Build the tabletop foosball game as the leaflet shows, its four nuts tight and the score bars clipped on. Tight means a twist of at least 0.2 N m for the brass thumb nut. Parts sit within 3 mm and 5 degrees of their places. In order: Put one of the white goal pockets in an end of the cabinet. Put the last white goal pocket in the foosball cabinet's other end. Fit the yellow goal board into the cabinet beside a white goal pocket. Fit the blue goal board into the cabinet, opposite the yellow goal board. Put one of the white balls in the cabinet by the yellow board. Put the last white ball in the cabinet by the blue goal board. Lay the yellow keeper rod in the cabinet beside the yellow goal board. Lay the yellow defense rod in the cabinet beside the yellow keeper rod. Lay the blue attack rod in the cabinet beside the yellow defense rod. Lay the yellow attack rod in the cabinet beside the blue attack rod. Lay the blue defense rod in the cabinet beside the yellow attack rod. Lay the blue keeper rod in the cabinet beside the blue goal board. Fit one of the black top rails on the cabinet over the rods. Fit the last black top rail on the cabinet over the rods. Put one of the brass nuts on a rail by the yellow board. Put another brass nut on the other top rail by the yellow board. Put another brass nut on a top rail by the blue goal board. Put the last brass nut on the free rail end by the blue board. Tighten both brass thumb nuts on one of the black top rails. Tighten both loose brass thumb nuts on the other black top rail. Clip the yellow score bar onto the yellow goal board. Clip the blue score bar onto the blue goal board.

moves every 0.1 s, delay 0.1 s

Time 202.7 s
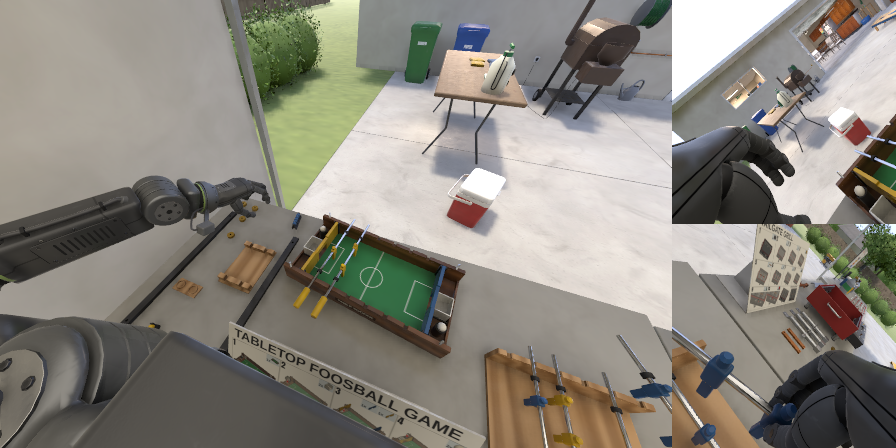C548 R637623231500600499599499490009t512528604i520549605m505549605r491534548l482534543e611534173 L451599353527591530439541432035t513484604i520437606m505437605r492467556l482467550e377559269

R460498568501466501500
R458498568501465500500
R457499568501465500500
R457499567501465500500
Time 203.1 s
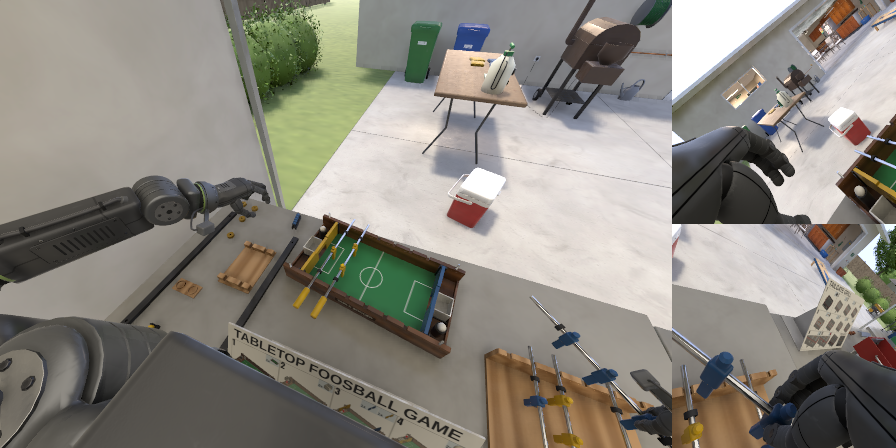C548 R624622253500600499596500528009t512528604i520549605m505549605r491535547l482535543e618543182 L451599353527591530439541432035t513484604i520437606m505437605r492467556l482467550e376559269

R457500566501465500500
R458501565501465500500
R457501564501465501500
R455501564501465501500
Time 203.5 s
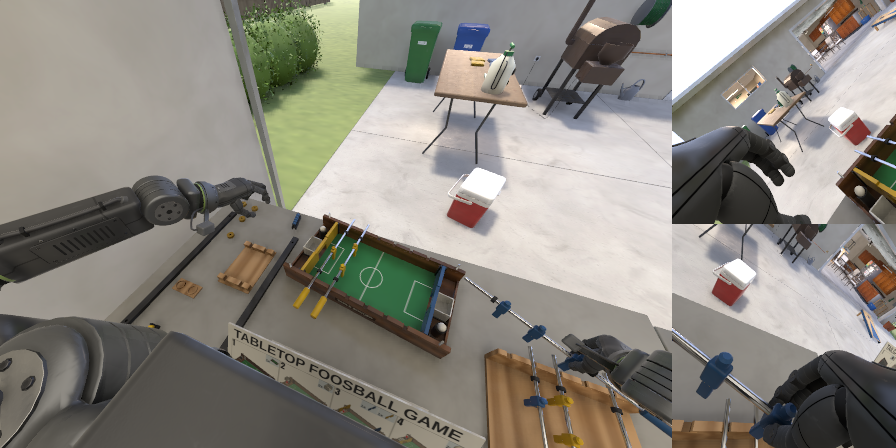C548 R611622274501600499578500562009t512528604i520549605m505549605r491535547l482535543e623557194 L451599353527591530439541432035t513484604i520437606m505437605r492467556l482467550e376559268

R452499563501465501500
R452500562501465500500e499533556
R452500560501465500500
R452499558502464500500
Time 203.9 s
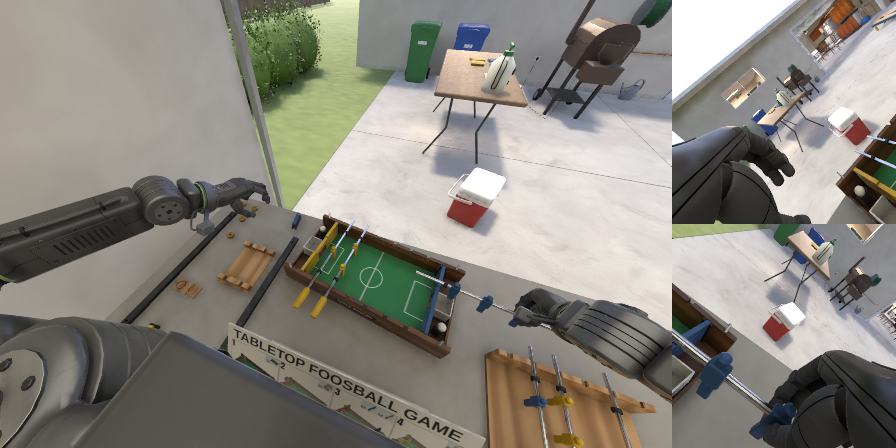C548 R597623295500600499549501587009t512528604i520549605m505549605r491535547l482535543e625570210 L451599353527591530439540432035t513484604i520437606m505437605r492467556l482467550e376559268

R450498556501464501500
R448498553501465501500
R446499551501465501500
R444499549502465501500
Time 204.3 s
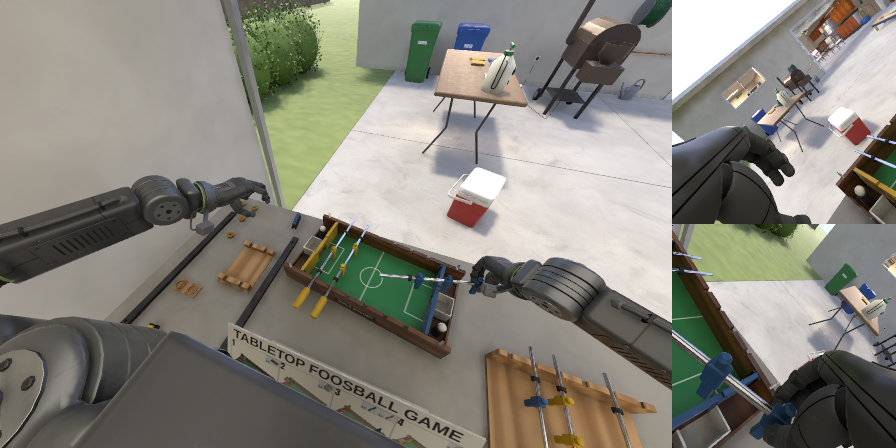C548 R581623314501600499511501599009t512528604i520549605m505549605r491535547l482535543e622577229 L451599353527591530439541432035t513484604i520437606m505437605r492467556l482467550e376559268

R445499548501465501500
R446499546501465501500e474502556
R447499544501465500500
R447499543502465500500
